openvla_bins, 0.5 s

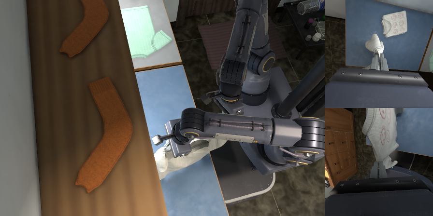R 224 56 1153, 3 74 67, -42 -60 68, 2. L 21 133 1103, -29 41 87, -27 -90 34, 4. Base. Camera 1450, 7 -44 -90

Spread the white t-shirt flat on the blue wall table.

110 137 145 128 128 128 0 110 137 143 127 126 122 0 128 128 128
